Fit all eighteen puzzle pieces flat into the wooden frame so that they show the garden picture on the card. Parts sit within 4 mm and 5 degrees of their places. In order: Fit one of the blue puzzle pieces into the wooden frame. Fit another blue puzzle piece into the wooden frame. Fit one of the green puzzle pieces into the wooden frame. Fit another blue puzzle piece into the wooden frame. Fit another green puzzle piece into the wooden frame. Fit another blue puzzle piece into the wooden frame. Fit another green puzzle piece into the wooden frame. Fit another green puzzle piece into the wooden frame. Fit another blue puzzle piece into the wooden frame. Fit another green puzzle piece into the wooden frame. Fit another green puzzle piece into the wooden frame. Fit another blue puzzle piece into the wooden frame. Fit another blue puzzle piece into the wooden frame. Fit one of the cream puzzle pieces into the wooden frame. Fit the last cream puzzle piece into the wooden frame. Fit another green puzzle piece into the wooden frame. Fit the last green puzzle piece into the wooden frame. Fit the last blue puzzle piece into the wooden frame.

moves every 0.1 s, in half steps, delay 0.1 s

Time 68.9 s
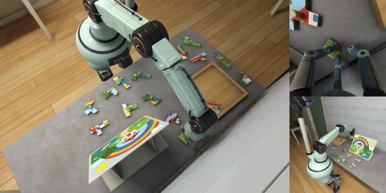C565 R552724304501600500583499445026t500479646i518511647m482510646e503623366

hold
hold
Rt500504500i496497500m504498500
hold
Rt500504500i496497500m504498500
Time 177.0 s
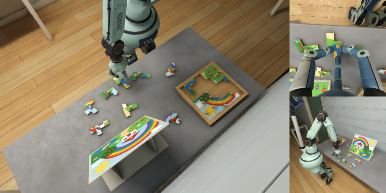C565 R464717387501600500598500520026t500479646i518511647m482510647e482573413

hold
hold
hold
R498508499
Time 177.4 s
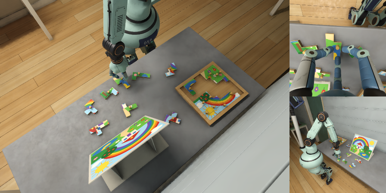C565 R464718387500600500598500520026t500479646i518511647m482510647e482574412

R498518499
R498524499
R500524500
R500518500
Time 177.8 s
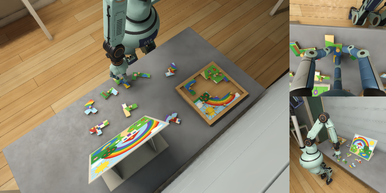C565 R464722387500600500598500520026t500479646i518511647m482510647e481577409

R500512500
R500506500
hold
hold
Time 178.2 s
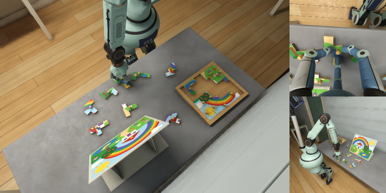C565 R464724387500600500598500520026t500479646i518511647m482510647e480579407

Rt500504500i495497500m504498500
hold
Rt500505500i495497499m504498500
Rt500505500i495497499m504497500
Rt500504500i495497500m504497500
